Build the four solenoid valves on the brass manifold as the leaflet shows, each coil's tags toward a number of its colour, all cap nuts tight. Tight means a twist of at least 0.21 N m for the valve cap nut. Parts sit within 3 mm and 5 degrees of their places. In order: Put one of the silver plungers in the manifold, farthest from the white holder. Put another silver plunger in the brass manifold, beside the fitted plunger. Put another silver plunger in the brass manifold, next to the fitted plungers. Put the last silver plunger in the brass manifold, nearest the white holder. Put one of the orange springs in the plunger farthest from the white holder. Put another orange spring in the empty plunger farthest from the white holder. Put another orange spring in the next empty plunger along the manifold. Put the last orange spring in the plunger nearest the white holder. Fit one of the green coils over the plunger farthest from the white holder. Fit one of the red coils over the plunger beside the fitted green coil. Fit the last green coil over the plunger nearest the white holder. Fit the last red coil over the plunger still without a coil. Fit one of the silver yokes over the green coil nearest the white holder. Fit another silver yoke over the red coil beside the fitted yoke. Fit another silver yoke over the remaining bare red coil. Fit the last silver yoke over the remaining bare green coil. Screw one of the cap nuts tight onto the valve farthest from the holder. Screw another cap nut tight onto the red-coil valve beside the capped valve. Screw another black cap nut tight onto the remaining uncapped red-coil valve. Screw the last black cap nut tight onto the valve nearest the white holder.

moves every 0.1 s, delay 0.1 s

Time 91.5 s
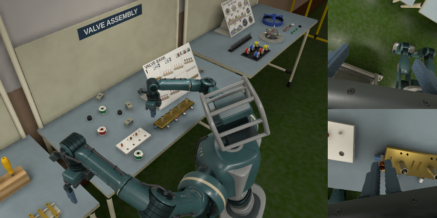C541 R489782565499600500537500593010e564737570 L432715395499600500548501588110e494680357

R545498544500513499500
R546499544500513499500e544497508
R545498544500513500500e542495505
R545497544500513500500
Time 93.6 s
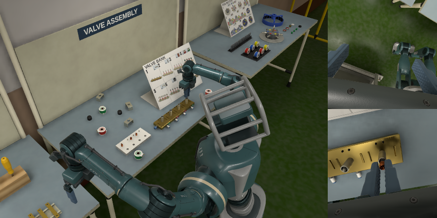C541 R536785608500600500567500574010e601737573 L432715395499600500548501588110e494680357

R500506500
R500506500
hold
hold
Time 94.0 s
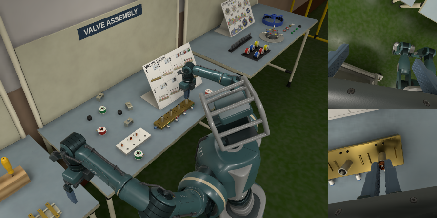C541 R536788608500600500567500574010e602738573 L432715395499600500548501588110e494680357

hold
R500502500
R500504500
hold
R500501500500500500510
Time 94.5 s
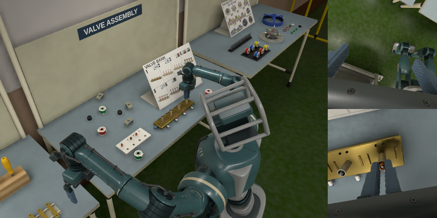C541 R536789608500600500567500574010e602738573 L432715395499600500548501588110e494680357

hold
hold
hold
R500499500
